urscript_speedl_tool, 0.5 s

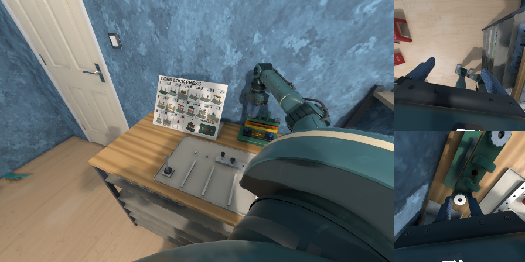R 280 384 637, 0 100 0, 33 0 -95, 35. L -448 281 -38, -14 99 11, 62 0 79, 110. Base. Head -42 38. Camera 1357, 0 62 79, 100 0 0

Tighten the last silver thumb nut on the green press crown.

speedl(in_tool([0.000, 0.000, 0.000, -0.01, 0.00, -1.91]), a=5) # right
rq_move(173) # right
speedl(in_tool([0.000, 0.000, 0.000, 0.00, 0.00, 0.00]), a=5) # left
rq_move(1) # left
set_base([0.000, 0.000, 0.000])
set_head([0.00, 0.00])
